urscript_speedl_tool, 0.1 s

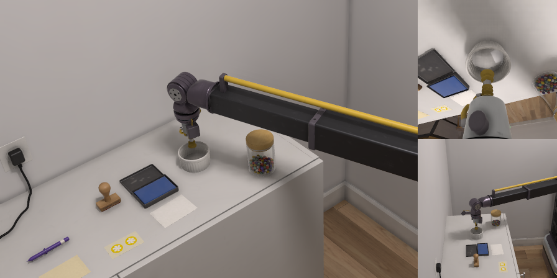R -167 1082 1399, 0 100 0, 92 0 38, 40. Camera 1146, -7 60 79, 99 11 0

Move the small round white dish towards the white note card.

speedl(in_tool([0.000, 0.001, 0.029, 0.00, 0.00, 0.00]), a=5)
rq_move(0)
